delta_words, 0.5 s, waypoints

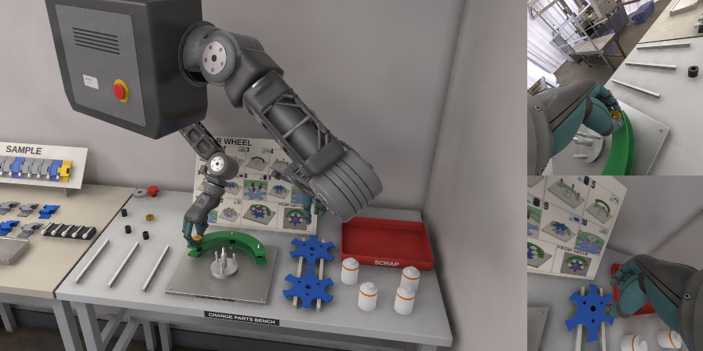R 145 730 1105, 0 100 0, 60 0 80, 40, tips 15 19 125, 24 74 125, 6 74 125, -10 40 66. L -196 795 1095, -1 100 1, 61 0 79, 17, tips 17 -37 123, 24 -68 125, 6 -71 124, -11 -43 56. Base. Camera 860, 0 48 88, 100 0 0

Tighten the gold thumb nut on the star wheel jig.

R right 1 near 1t500500500i500500500m500501500r500500500 L right 4 up 1 near 3 cw 7 close 15t493472486i498514495m500514495r500500500 B500500500
